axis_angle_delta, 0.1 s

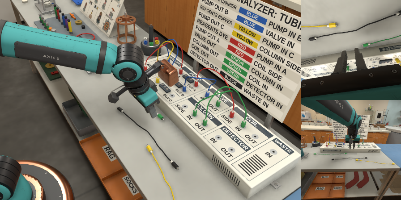R 547 -307 120, 31 -5 -95, 10 99 -2, 21. Camera 105 -848 769, 48 59 -65, 78 -63 0

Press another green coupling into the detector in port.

position: -0.7 0.7 0.0; rotation: 0.07 0.39 0.92 10.3
